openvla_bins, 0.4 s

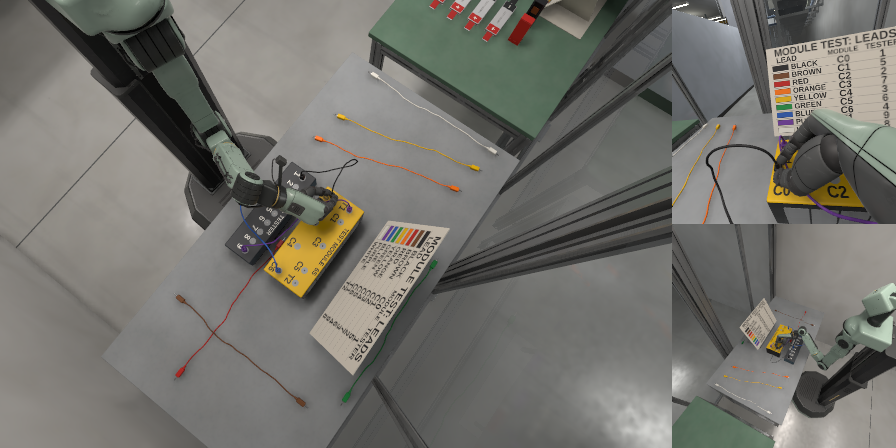R -17 -82 1197, 51 -29 81, 68 72 -17, 0, tips 17 42 149, 22 68 151, 8 54 76, -14 52 67. Base. Camera 1289, 0 -22 -98

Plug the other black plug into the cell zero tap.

129 130 132 128 128 128 0 128 130 127 128 127 127 128 128 128 128 128 128 128 128 128
